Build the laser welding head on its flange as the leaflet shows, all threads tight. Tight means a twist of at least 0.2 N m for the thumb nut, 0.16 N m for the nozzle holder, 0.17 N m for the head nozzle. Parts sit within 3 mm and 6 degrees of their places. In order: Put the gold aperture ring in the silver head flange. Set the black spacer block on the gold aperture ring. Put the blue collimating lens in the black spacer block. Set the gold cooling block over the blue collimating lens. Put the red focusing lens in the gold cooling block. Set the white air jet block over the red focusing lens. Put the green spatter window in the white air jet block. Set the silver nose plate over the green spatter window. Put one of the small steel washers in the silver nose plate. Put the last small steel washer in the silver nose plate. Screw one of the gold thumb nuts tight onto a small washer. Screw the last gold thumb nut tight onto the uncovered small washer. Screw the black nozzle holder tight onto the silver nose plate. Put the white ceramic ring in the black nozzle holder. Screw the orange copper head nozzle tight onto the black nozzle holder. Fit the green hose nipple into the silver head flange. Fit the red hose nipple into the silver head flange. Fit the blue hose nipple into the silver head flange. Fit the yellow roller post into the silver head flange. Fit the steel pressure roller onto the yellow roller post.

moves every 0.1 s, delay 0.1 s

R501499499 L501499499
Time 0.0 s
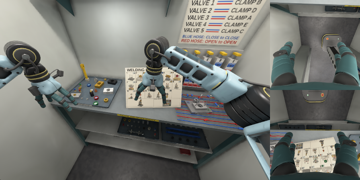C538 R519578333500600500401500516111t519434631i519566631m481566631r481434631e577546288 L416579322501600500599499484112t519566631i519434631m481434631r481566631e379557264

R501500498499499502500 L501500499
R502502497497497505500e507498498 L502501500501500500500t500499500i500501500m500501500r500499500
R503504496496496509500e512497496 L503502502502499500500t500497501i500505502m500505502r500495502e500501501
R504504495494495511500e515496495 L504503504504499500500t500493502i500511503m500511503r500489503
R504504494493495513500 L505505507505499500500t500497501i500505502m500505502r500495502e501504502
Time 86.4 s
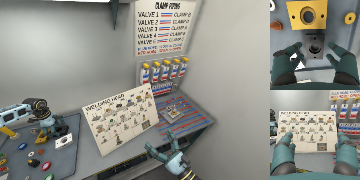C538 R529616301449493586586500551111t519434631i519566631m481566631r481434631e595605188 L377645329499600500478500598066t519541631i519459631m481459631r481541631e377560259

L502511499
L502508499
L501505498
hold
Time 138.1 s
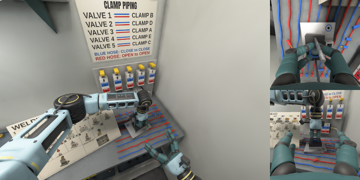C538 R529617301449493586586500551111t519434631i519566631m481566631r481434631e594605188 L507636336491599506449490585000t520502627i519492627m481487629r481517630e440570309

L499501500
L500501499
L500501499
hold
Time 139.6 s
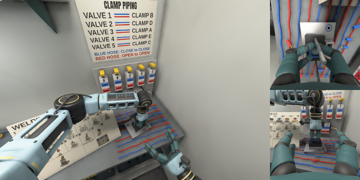C538 R529617301449493586586500551111t519434631i519566631m481566631r481434631e594605188 L508636336491599506449490586000t520502627i519493627m481487628r481517630e440571309

Lt499520505i500485504m500490503r500506501
Lt499522505i500483504m500488503r500507501
Lt499519503i500485503m500487503r500506501
Lt499507500i500493501m500487502r500503500
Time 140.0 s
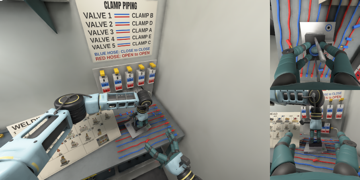C538 R529617301449493586586500551111t519434631i519566631m481566631r481434631e594605188 L508636337491599506449490585028t519524631i519479631m481483630r481523631e440571309

Lt500501500i500495501m500488503
Lt500498499m500488502
L499501498t500498500m500489502
Lm500489502
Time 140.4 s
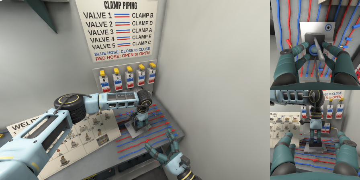C538 R529617301449493586586500551111t519434631i519566631m481566631r481434631e594605188 L508636337492599506449490585032t519524631i519476631m481477630r481524631e440571309

L499501498m500489502
hold
Li500500499m500491502
L500501498i500501499m500492502
Lm500499501
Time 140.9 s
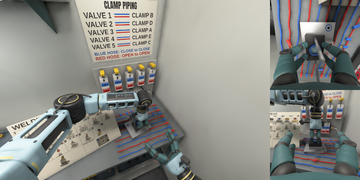C538 R529617301449493586586500551111t519434631i519566631m481566631r481434631e594605188 L508636336491599506449490585033t519524631i519475631m481469632r481524631e440571309

Li500501500m500503500
L499499499m500507499
Lm500507499
Lm500507499
L499495500m500506499
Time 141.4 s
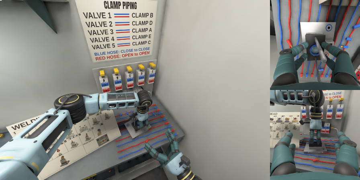C538 R529617301449493586586500551111t519434631i519566631m481566631r481434631e594605188 L508636336491599506449490586032t519524631i519476631m481473632r481524631e440571309

L499490500m500505499
L499483499m500503499
L499476499m500500499
L499468498m500499500
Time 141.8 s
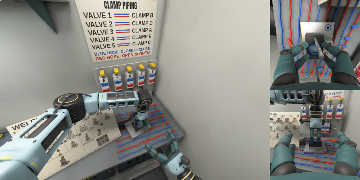C538 R529617301449493586586500551111t519434631i519566631m481566631r481434631e594605187 L508633336491599506449490585032t519524631i519476631m481478631r481524631e440569309

L500461498
L500456499m500499501
L499454499t500502500i500498500m500497500r500502500
L494455496500497500500m500497500
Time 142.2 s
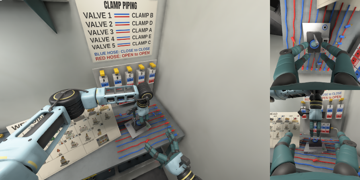C538 R529617301449493586586500551111t519434631i519566631m481566631r481434631e594605188 L508621336491599507449490585032t519524631i519476631m481477631r481524631e439563310

L489458490499494499500t500504500i500496500m500495500r500505500
L481463482499489498500t500504500i500495500m500495500r500505500
L475467476498486497500t500504500m500495500
L470471472498483497500t500506500i500494500m500494500r500506500
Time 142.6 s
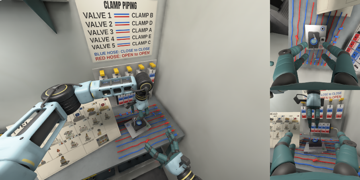C538 R529617301449493586586500551111t519434631i519566631m481566631r481434631e594605188 L504608333492600506443491582040t519528631i519472631m481472631r481528631e433559309

L468472470498482496500r500504500
L468473470498482497500t500507500i500493500m500493500r500507500
L469475470497483497500t500504500i500495500m500495500r500505500
L472478472497484497500t500506500i500494500m500494500r500507500
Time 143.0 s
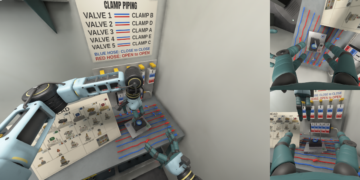C538 R529617301449493586586500551111t519434631i519566631m481566631r481434631e594605188 L495599324496600503429495570053t519535631i519466631m481466631r481534631e422557307

L475481475497486498500i500495500m500495500e472490489
L480485480498489498500t500504500i500496500m500496500r500504500
L485488485498492499500i500497500m500497500
L491493490499495499500
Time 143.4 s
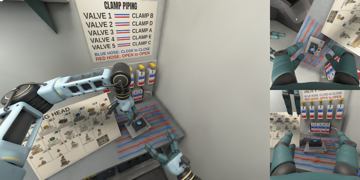C538 R529618301449493586586500551111t519434631i519566631m481566631r481434631e594605188 L488594317499600501419498559063t519540631i519461631m481461631r481539631e414555303

L495496495499497500500
hold
hold
hold
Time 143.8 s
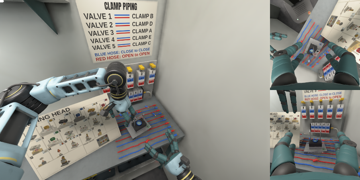C538 R529618301449493586586500551111t519434631i519566631m481566631r481434631e594605188 L486593316499600500417499556065t519540631i519460631m481460631r481540631e412555303

hold
B497505500
B492514500
B486525500
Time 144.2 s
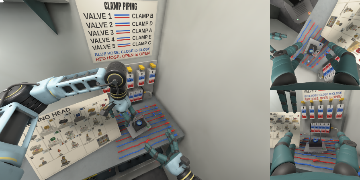C538 R528618300449493586586501551111t519434631i519566631m481566631r481434631e592605187 L485593315498600500417499556065t519540631i519460631m481460631r481540631e411554302

B480535500
B475544500
B471550500
B468555500
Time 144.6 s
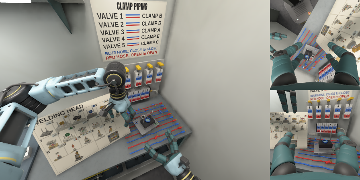C538 R529618300449493586586500551111t519434631i519566631m481566631r481434631e597605189 L486593316499600500417499556065t519540631i519460631m481460631r481540631e415555304

L501500499 B467557500
B468557500
B469554500
B471550500
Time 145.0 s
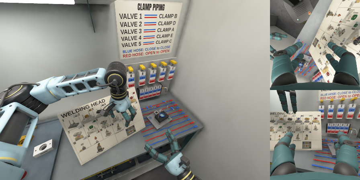C538 R529618301449493586586500551111t519434631i519566631m481566631r481434631e594605188 L486593316499600500417499556065t519540631i519460631m481460631r481540631e413555303

B475543500
B480535500
B486525500
B492514500
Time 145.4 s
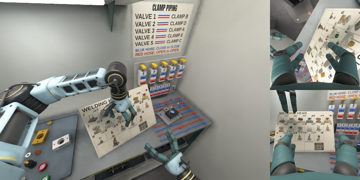C538 R530618301449493586586500551111t519434631i519566631m481566631r481434631e596605189 L487593316499600500417499556065t519540631i519460631m481460631r481540631e414555304

hold
hold
hold
hold
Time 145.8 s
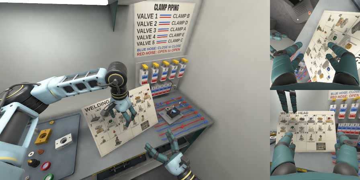C538 R529618301449493586586500551111t519434631i519566631m481566631r481434631e593605188 L486593316499600500417499556065t519540631i519460631m481460631r481540631e412555303

hold
L492498497500499500500
L488497496500497500500
L480495493500495500500
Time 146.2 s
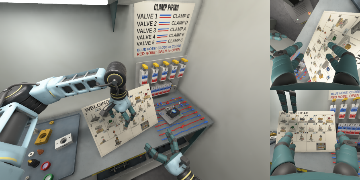C538 R529618301449493586586500551111t519434631i519566631m481566631r481434631e594605188 L484593315499600500416499555065t519540631i519460631m481460631r481540631e412555302

L472493491500493500500
L462491488500491500500
L453489486500489500500
L447488485500488500500
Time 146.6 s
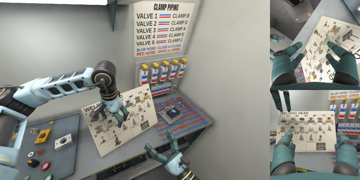C538 R529618301449493586586500551111t519434631i519566631m481566631r481434631e594605188 L472590312499600500411499546065t519540631i519460631m481460631r481540631e402554296

L444487484500487501500
L443487484499487501500
L442487484499486501500
L443489485499486501500
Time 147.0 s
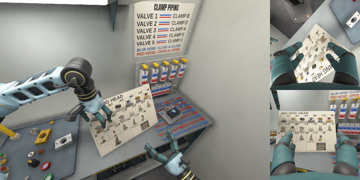C538 R529618301449493586586500551111t519434631i519566631m481566631r481434631e594605188 L455586307500600500406499533065t519540631i519460631m481460631r481540631e388554282

L443491487499486501500
L443496490499487501500
L442500493500488501500
L441504496500488501500
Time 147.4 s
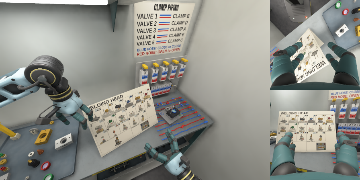C538 R529618301449493586586500551111t519434631i519566631m481566631r481434631e594605188 L439585305500600500402500521065t519540631i519460631m481460631r481540631e379554264

L440506498500488501500
L440507499500488501500
L440508500500488501500e494502453
L441509501500488501500
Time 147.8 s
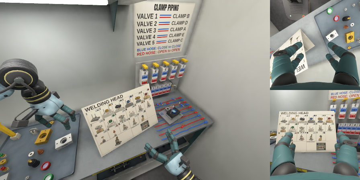C538 R529618301449493586586500551111t519434631i519566631m481566631r481434631e594605188 L418587305500600500400500507065t519540631i519460631m481460631r481540631e375554247

L441512503500489501500
L444518506500490501500
L447524509500491501500
L449528511500492501500
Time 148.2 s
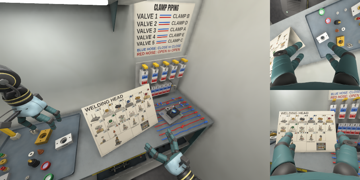C538 R529618301449493586586500551111t519434631i519566631m481566631r481434631e594605188 L403592307500600499400500497065t519541631i519460631m481460631r481540631e375554238

L451530512500493501500
L451531512501493501500e500501495
L451532512501493502500
L450533512501493502500
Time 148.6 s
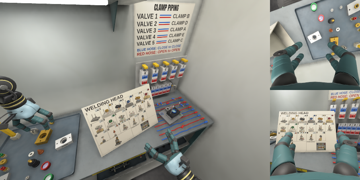C538 R529618301449493586586500551111t519434631i519566631m481566631r481434631e594605188 L388602311500600499401500490065t519541631i519460631m481460631r481540631e375554235

L449533513501493502500
L449533513501493501500
L449533513501493501500
L450532513501493501500
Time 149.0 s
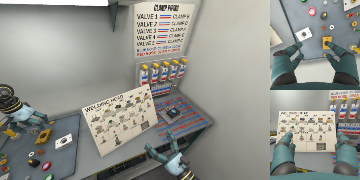C538 R529618301449493586586500551111t519434631i519566631m481566631r481434631e594605188 L370614315500600499402500481065t519541631i519460631m481460631r481540631e375554238

L452532512500493502500
L457535511500494502500
L465538510501495502500
L476539507
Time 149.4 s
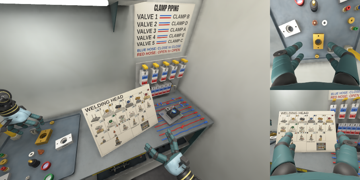C538 R529618301449493586586500551111t519434631i519566631m481566631r481434631e595605188 L358623318500600499403500476065t519541631i519460631m481460631r481540631e375555245

L486537505
L493531503
L497524501
L499515500
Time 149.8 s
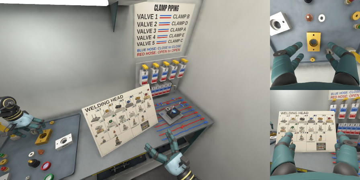C538 R529618301449493586586500551111t519434631i519566631m481566631r481434631e595605188 L354635320499600499403499474065t519540631i519460631m481460631r481540631e376556250

hold
hold
hold
hold
hold
